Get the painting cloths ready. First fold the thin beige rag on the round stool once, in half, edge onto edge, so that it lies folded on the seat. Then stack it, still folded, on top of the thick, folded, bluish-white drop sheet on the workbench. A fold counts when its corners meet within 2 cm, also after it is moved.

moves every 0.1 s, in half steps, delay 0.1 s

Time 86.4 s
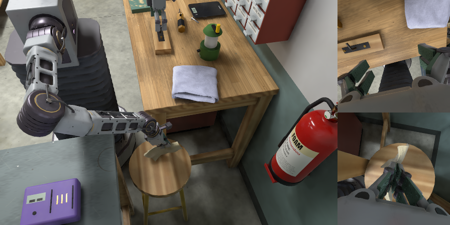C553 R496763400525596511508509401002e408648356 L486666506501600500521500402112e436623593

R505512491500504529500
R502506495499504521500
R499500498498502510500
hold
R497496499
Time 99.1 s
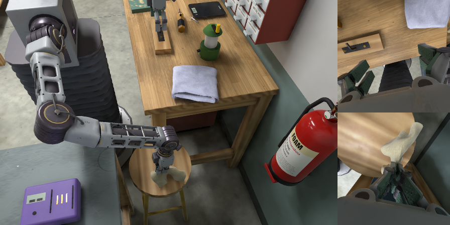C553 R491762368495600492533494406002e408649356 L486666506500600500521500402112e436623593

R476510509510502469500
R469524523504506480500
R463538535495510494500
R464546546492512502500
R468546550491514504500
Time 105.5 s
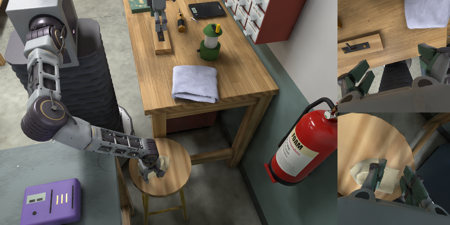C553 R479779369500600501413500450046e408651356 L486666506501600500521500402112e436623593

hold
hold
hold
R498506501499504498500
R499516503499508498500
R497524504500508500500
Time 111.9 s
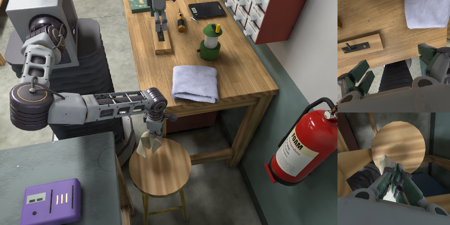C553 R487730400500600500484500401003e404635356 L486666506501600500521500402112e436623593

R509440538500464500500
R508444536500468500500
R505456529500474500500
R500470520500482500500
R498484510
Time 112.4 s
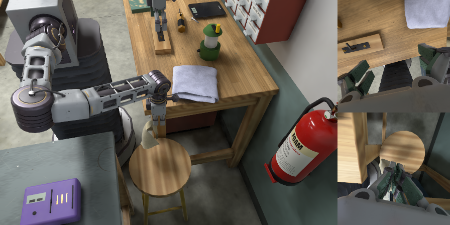C553 R489719407500600499506499400003e405638356 L486666506500600500521500402112e436623593

hold
hold
hold
hold
hold
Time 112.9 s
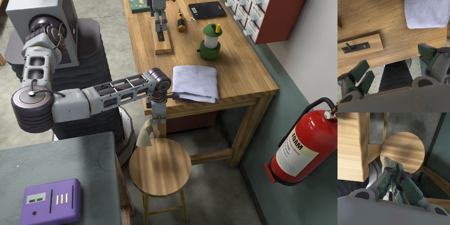C553 R489719407500600499507499400003e405638356 L486666506501600500521500402112e436623593

hold
hold
hold
hold
hold
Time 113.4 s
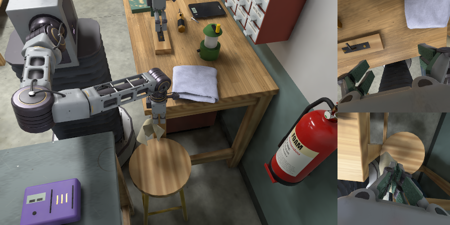C553 R489719407500600500507500400003e405638356 L486666506501600500521500402112e436623593

hold
hold
hold
hold
hold
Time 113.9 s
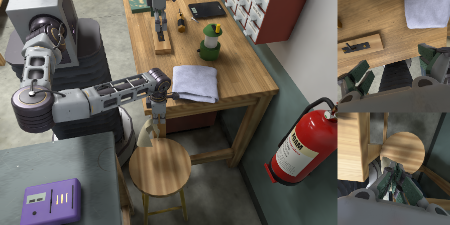C553 R489719407500600500507500400003e405638356 L486666506501600500521500402112e436623593

hold
hold
hold
hold
hold
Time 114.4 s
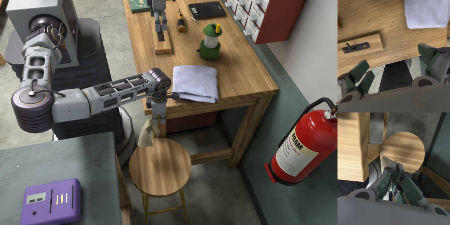C553 R489719407500600499507500400003e405638356 L486666506501600500521500402112e436623593

hold
hold
hold
hold
hold
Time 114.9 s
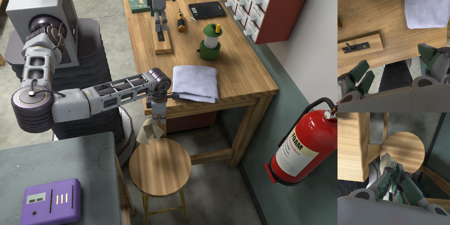C553 R489719407500600499507499400003e405638356 L486666506501600500521500402112e436623593

hold
hold
hold
hold
hold
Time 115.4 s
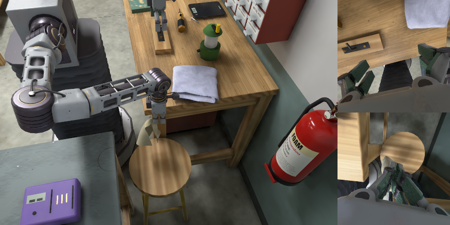C553 R489719407500600499507499400003e405638356 L486666506501600500521500402112e436623593

hold
hold
hold
hold
hold
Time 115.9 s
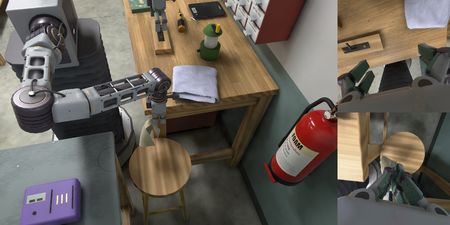C553 R489719407500600499507500400003e405638356 L486666506501600500521500402112e436623593

hold
hold
hold
hold
hold
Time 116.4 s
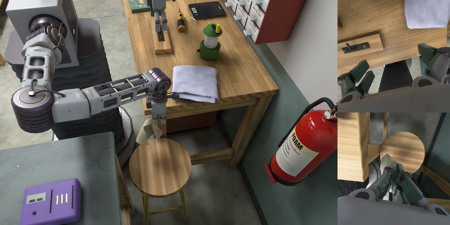C553 R489719407500600499507499400003e405638356 L486666506501600500521500402112e436623593

hold
hold
hold
hold
hold
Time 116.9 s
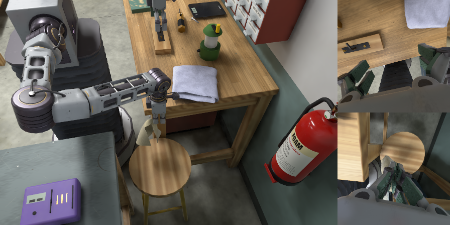C553 R489719407500600500507500400003e405638356 L486666506501600500521500402112e436623593

hold
hold
hold
hold
hold
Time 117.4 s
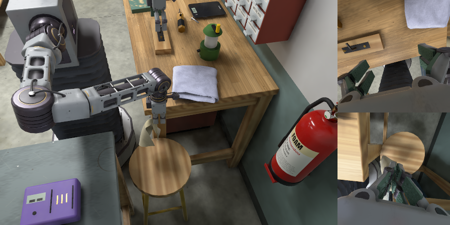C553 R489719407500600500507500400003e405638356 L486666506501600500521500402112e436623593

hold
hold
hold
hold
hold
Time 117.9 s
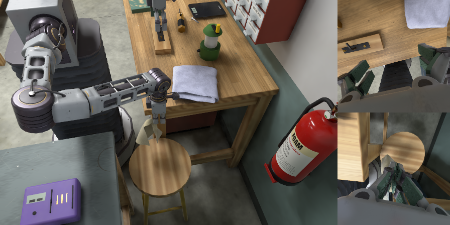C553 R489719407500600499507499400003e405638356 L486666506501600500521500402112e436623593

hold
hold
hold
hold
hold
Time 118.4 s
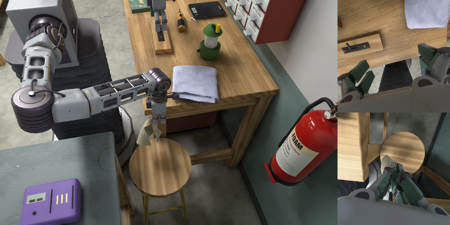C553 R489719407500600499507500400003e405638356 L486666506501600500521500402112e436623593

hold
hold
hold
hold
hold
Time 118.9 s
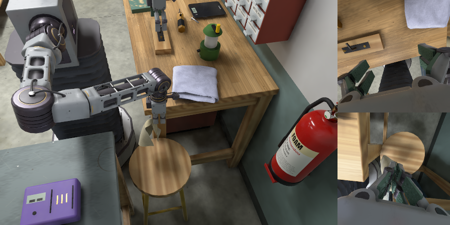C553 R489719407500600500507500400003e405638356 L486666506501600500521500402112e436623593

hold
hold
hold
hold
hold
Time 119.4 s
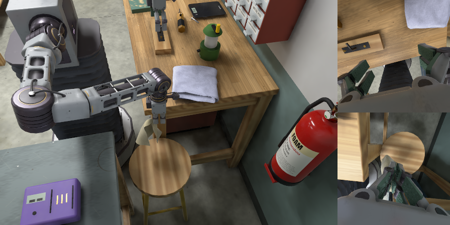C553 R489719407500600499507499400003e405638356 L486666506501600500521500402112e436623593

hold
hold
hold
hold
hold
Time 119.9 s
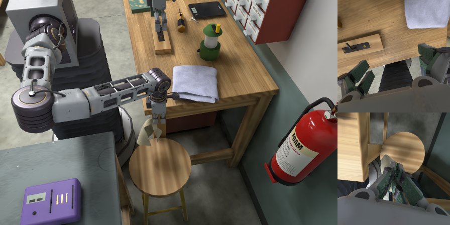C553 R489719407500600499507499400003e405638356 L486666506501600500521500402112e436623593

hold
hold
hold
hold
hold
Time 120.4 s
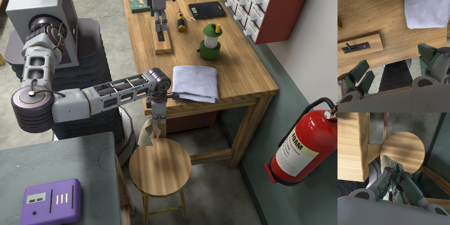C553 R489719407500600499507499400003e405638356 L486666506501600500521500402112e436623593

hold
hold
hold
hold
hold
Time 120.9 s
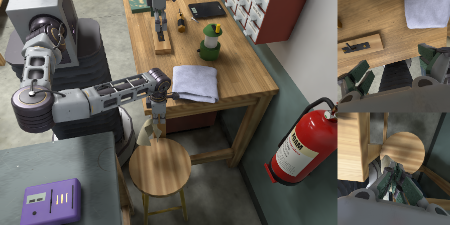C553 R489719407500600499507499400003e405638356 L486666506501600500521500402112e436623593

hold
hold
hold
hold
hold
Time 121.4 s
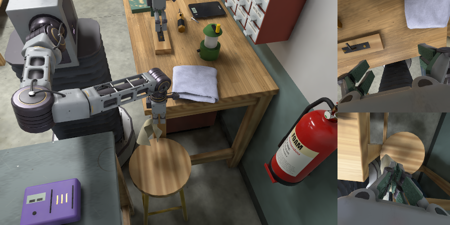C553 R489719407500600499507499400003e405638356 L486666506501600500521500402112e436623593

hold
hold
hold
hold
hold
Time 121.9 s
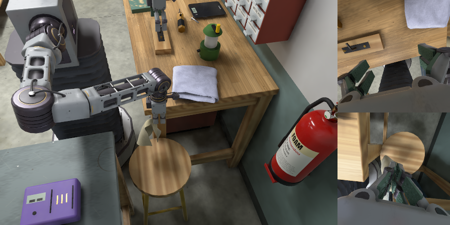C553 R489719407500600499507499400003e405638356 L486666506501600500521500402112e436623593

hold
hold
hold
hold
hold
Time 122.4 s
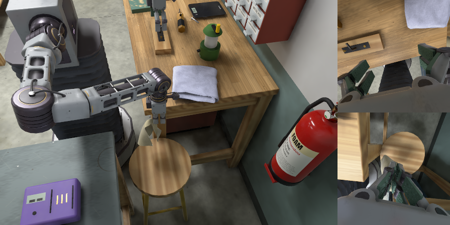C553 R489719407500600499507500400003e405638356 L486666506501600500521500402112e436623593

hold
hold
hold
hold
hold
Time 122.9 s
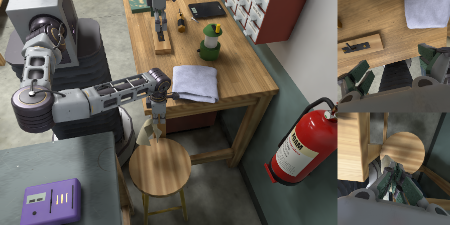C553 R489719407500600499507499400003e405638356 L486666506501600500521500402112e436623593

hold
R505498496501496497500
R512500488504490494500
R524504476504484489500
R533506467506478484500
R541508461507472481500
R547508458506470480500
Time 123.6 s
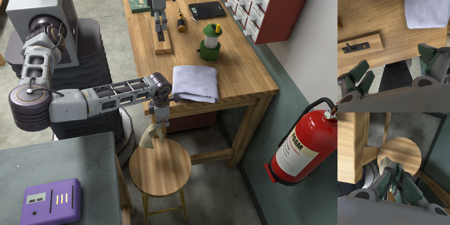C553 R495721401508600504520502402003e404634356 L486666506501600500521500402112e436623593

R547508458505470478500
R546508456507470477500
R546508456508470479500
R544508457508470479500
R545508459507470477500
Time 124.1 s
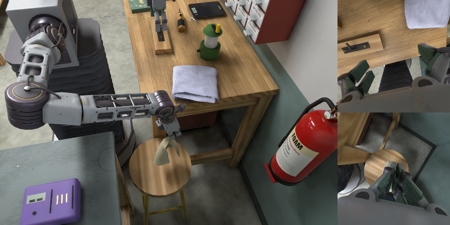C553 R509724389526595516548502412003e403634356 L486666506501600500521500402112e436623593

R545510459505470478500
R545510459506470480500
R545508459508470479500
R545508459508470479500
R547508458505470478500
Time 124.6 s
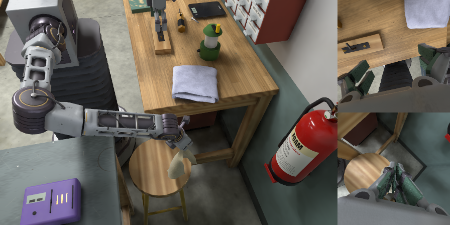C553 R522727377537588530569496428003e406642356 L486666506501600500521500402112e436623593

R545508459505470478500
R543508460505470478500
R539512462506470480500
R538520467506470480500
R528542476502480481500
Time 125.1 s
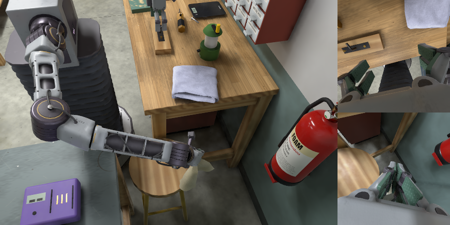C553 R534731367542578546584485448003e414657359 L486666506501600500521500402112e436623593

R517566485499490487500
R507580492496498491500
R502586499494500492500
R500590500494502492500
R500588500495502494500e525554530
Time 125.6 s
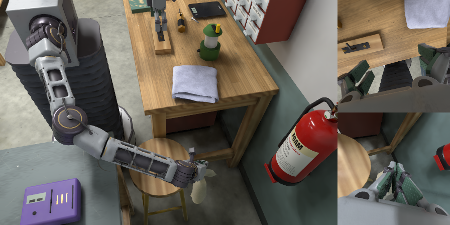C553 R537753364547575546585476453003e420671364 L486666506501600500521500402112e436623593

R500584500497502493500
R500578500497500493500
R498560501496500495500
R498534501496500497500
R498512501
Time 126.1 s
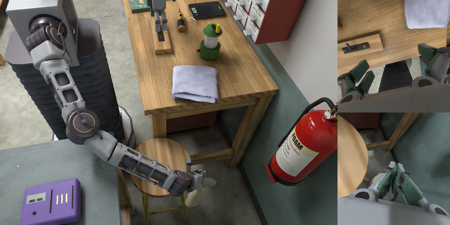C553 R538770364550574544584471453003e424682371 L486666506501600500521500402112e436623593

R496500502
hold
hold
hold
hold
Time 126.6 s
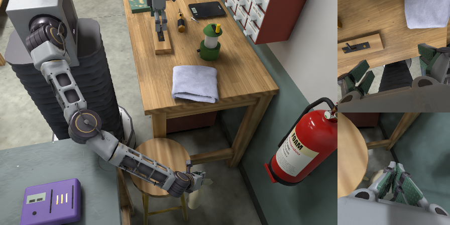C553 R538771364550574544584471453003e424683372 L486666506501600500521500402112e436623593

R496494502499500498500
hold
R496494502
hold
hold
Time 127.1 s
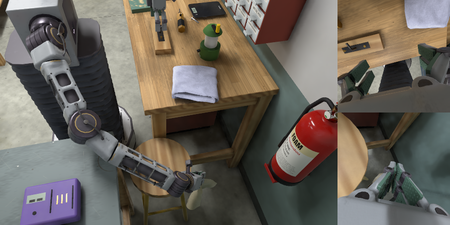C553 R538771364551574544583470453003e424682371 L486666506501600500521500402112e436623593

hold
hold
hold
R486500509
R472506515
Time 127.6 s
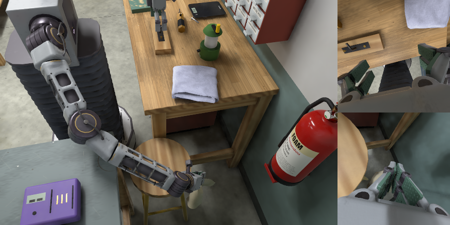C553 R538771364551574544583470453003e423682371 L486666506500600500521500402112e436623593

R456514523
R447520529
R440520532495498504500
R440514532488494508500
R441506530480490514500
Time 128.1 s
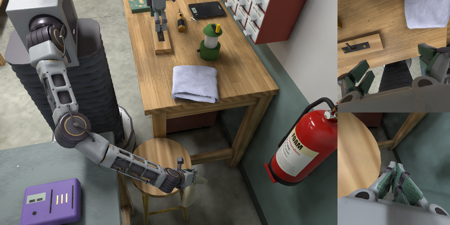C553 R526777370549576542584471454003e414676363 L486666506500600500521500402112e436623593

R443504529475486518500
R444500526473484522500
R442500527471484522500
R442498527471486522500
R444500526473486522500
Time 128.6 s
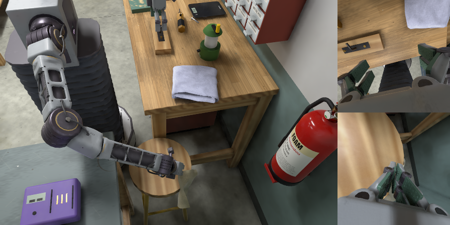C553 R511779378530591527593477472003e413664359 L486666506500600500521500402112e436623593

R442502527476482515500
R437504531479478512500
R436506532485478509500
R436508534486478509500
R436508532486476507500
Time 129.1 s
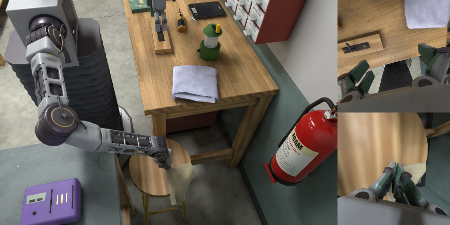C553 R494781386515598512599486494003e411660358 L486666506500600500521500402112e436623593

R436506534487476506500
R435508535487476506500
R436508534486476507500
R436508534486476509500
R438508533488478508500
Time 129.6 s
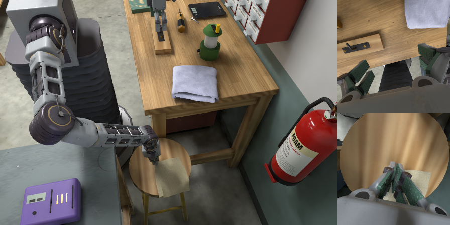C553 R480783394508600503599491515003e409658357 L486666506500600500521500402112e436623593

R448506526489482505500
R463504520493488503500
R481500511496494502500
hold
hold
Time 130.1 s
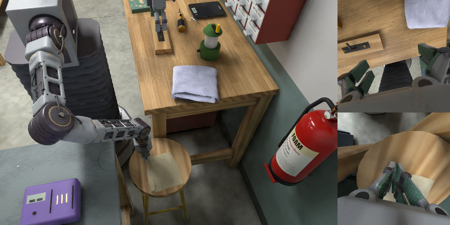C553 R470785399505600497596496527003e409658357 L486666506501600500521500402112e436623593

hold
hold
hold
R500498500
hold
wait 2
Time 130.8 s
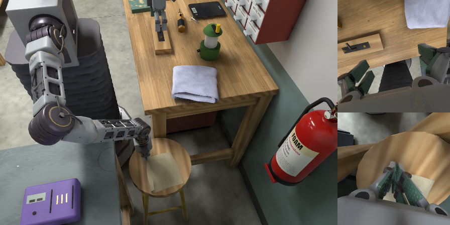C553 R471785399504600498596496526003e409658357 L486666506501600500521500402112e436623593

R496498500500500500511
R491498500500500500531
R488500499
R486498498500500500530
R483494497
R480488496500500500506
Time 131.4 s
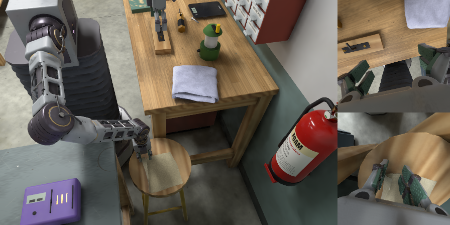C553 R468786399504600498596496526046e409657357 L486666506500600500521500402112e436623593

R478478495
R475470494
R478462495
R485456496500500500504
R499452494
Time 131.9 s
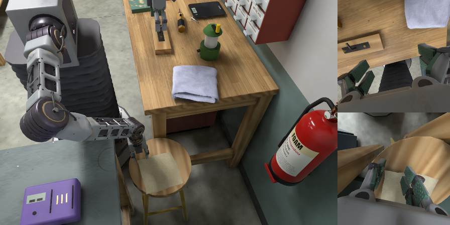C553 R463780397504600498596496526052e406647356 L486666506500600500521500402112e436623593

R516452486501498502503
R536458479
R556460474502496504503
R566462471502496504500
R567462469502496504500
